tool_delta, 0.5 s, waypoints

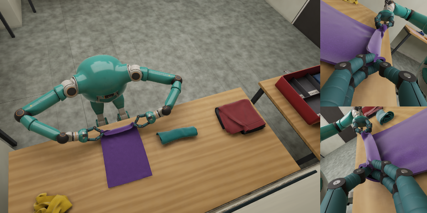R -295 1281 605, 89 33 32, 17 40 -90, 0, tips 0 -12 145, 12 4 146, -12 3 148. L -67 1280 688, -89 32 -33, -44 -41 80, 0, tips 0 7 144, 12 -4 146, -12 1 144. Base. Camera 2130, 7 83 55, 100 -8 0

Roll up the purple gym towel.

R502503500499499544500t500514493i500490495m500487494 L501496501501499457500t500490495i500510495m500504498
